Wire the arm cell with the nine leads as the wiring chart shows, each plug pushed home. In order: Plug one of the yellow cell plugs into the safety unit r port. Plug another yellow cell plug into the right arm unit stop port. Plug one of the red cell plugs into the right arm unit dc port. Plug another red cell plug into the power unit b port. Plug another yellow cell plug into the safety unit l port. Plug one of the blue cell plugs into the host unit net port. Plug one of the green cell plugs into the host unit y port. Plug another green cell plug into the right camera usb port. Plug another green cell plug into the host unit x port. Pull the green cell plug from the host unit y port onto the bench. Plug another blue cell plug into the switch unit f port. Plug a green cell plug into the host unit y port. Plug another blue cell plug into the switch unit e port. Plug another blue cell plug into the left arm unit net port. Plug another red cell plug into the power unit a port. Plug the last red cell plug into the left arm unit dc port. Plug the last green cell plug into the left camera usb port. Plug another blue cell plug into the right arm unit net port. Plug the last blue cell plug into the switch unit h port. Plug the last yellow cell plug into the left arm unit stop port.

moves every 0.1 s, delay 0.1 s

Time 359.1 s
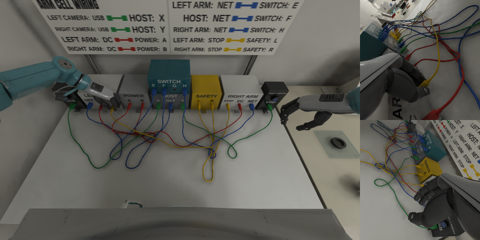C556 R590595310500600500424500565028t515525624i524568625m506569625e636534232 L423626353501600504400501503006t517463624i521443626m506442625e394553290 E500555

L502497516
hold
Lt497468484
L501496506
hold
hold
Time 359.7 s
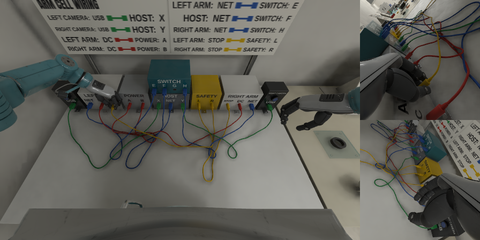C556 R590595310500600500424500565028t515525624i524568625m506569625e636534232 L424627356501600504400500504004t519463624i526444626m506443625e400555293 E500555

L501496502e497493500
L501496499t497476489i496513495m500511494e492492497
L501496499501500500500t499491497i498504498m500504498
Lt501500500i500499500m500499500
Lt501501500i500499500m499499500
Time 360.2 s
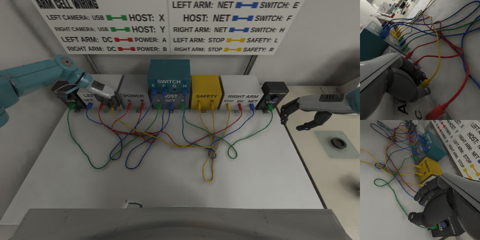C556 R590595310500600500424500565028t515525624i524568625m506569625e636534231 L424626355500600505400500504006t519464624i525443626m506443625e398553292 E500555

Lt500501500i501498500m500498500
Lt500501499m500498499
Lt499504499i500494499m500495499
Lt497506499i499491499m500493500
Lt496506500i498493500m500496501
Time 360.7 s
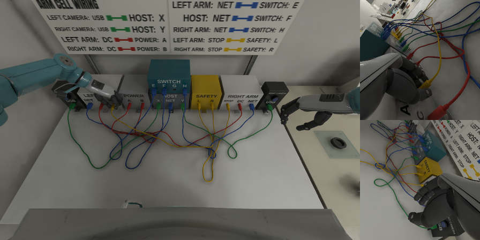C556 R590595310500600500424500565028t515525624i524568625m506569625e636534231 L424626356501600506400500504016t519469624i526439625m506438625e398553292 E500555

Lt497502500i498497500
Li499501500
L500500498
L500500497500499500500
L499500496500498500500
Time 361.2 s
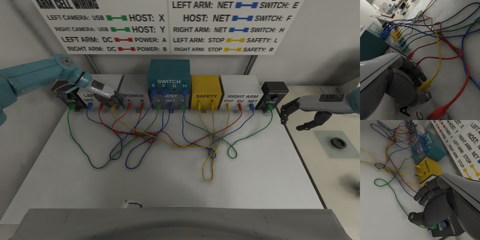C556 R590595310500600500424500565028t515525624i524568625m506569625e636534231 L424626355500600506400500504023t516472624i524434625m506435626e397553292 E500555

L499500496
hold
L500500499
Lt500499500i500502500m500503499
Lt500497500i500505500m500506499
Lm500505500
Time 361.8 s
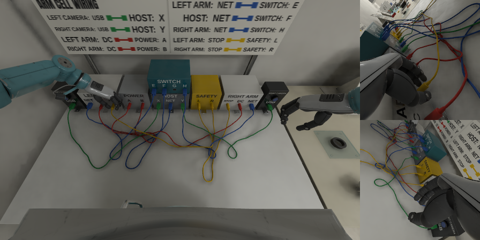C556 R590595310500600500424500565028t515525624i524568625m506569625e636534231 L424626354500600506400500502021t516472624i524435625m506436625e395552290 E500555

Lt499497500i500505500m500504500
Lt499497500i500505500m500504500
Li500505500m501500500
Lt500497501i499501500
Lt501496499i499503499m500503499
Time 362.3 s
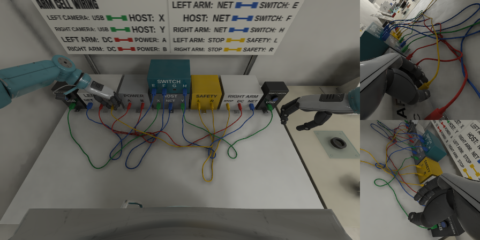C556 R590595310500600500424500565028t515525624i524568625m506569625e636534231 L424626354500600505400500502012t515468624i524442626m507440625e395552290 E500555

Lt502483494i498509496m499510496
Lt503472487i497516493m499515492
Lt504469485i497517492m499516491
Li496517493m498516492
hold
hold
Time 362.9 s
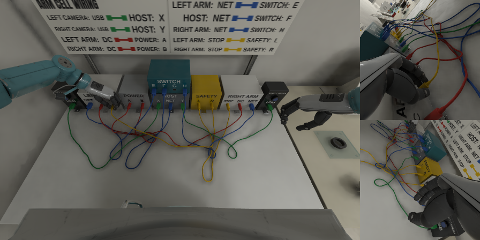C556 R590595310500600500424500565028t515525624i524568625m506569625e636534231 L424626354500600505400500502007t516465623i524443625m507443624e395552290 E500555

Li498518493
hold
hold
L499500505
L500500509500500500500
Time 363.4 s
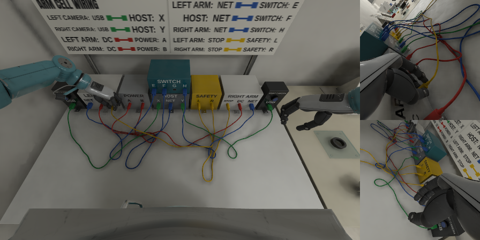C556 R590595310500600500424500565028t515525624i524568625m506569625e636534231 L424626354500600505400500503006t514465623i525444625m502443625e395552290 E500555

L500500512501501500500
L500499513t504470486m503517491
L501499511501500500500
Lt504470486i494516492m504516492
hold
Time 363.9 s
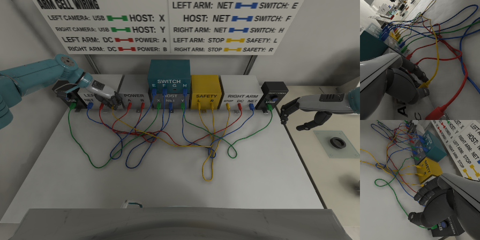C555 R590595310500600500424500565028t515525624i524568625m506569625e636534232 L424626356501600504400500506006t515465623i526443626m501443625e399554294 E500555

hold
L500499500
L500499493
L501500493
L501500495t499476490i499512495m496513493
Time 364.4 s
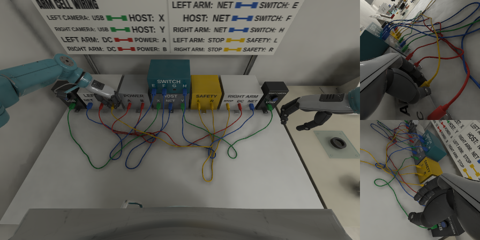C556 R590595310500600500424500565028t515525624i524568625m506569625e636534231 L424626355500600506400500504007t519465623i522443625m510443625e397553291 E500555

L500500497t500491498i500504499m498504499
L500498498t501500500i500499500m500499500
L499489494t501500499i500498500m501498500
L498479489500499500500t502501499i500498500m501498500
L495470480500495500500i500498500m501498500
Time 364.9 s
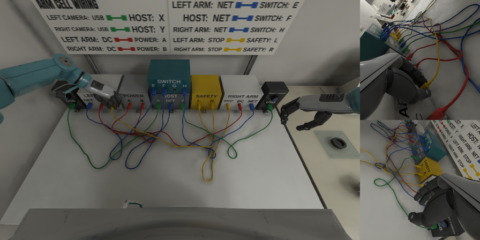C556 R590595310500600500424500565028t515525624i524568625m506569625e636534231 L424624354501600505400500504011t518468624i522442625m509442625e395552290 E500555

L492467470499490500500t499507501i500492500m500491500e461472466
L487468460498482500500t497507501i501491500m499491500
L484471453498475499500
L483473450498471499500m498497500
L485475451497471498500t499501500m498499500
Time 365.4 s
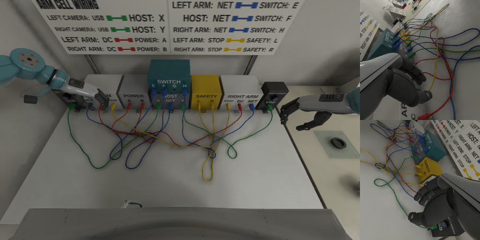C556 R590595310500600500424500565028t515525624i524568625m506569625e636534231 L418608337499600504402499478025t517473624i523433625m509433625e374539268 E500555

L487478455497475498500t499501500i501499500
L488480460498479498500m499500500
L490484468499485499500
L492489476499491499500
L496494488499496499500
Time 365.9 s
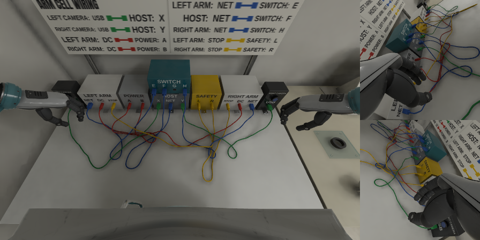C556 R590595310500600500424500565028t515525624i524568625m506569625e636534232 L411597314500600501420501440028t516475624i524432625m507432625e364539236 E500555

hold
L500500500499500500500
hold
hold
hold
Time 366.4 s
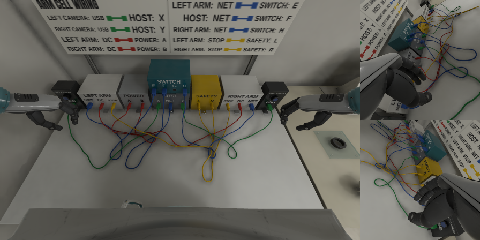C556 R590595310500600500424500565028t515525624i524568625m506569625e636534231 L410595311500600500423500437028t516475624i524432625m507432625e364540231 E500555

hold
hold
hold
hold
hold
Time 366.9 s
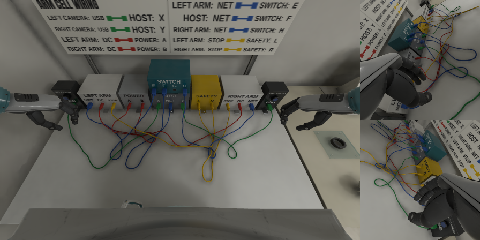C556 R590595310500600500424500565028t515525624i524568625m506569625e636534231 L410595311500600500423500437028t516475624i524432625m507432625e364540232 E500555

hold
hold
hold
hold
hold
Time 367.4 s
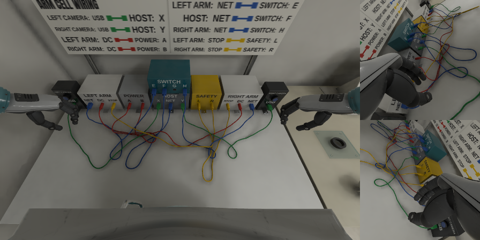C556 R590595310500600500424500565028t515525624i524568625m506569625e636534231 L410595311500600500423500437028t516475624i524432625m507432625e364540232 E500555

done
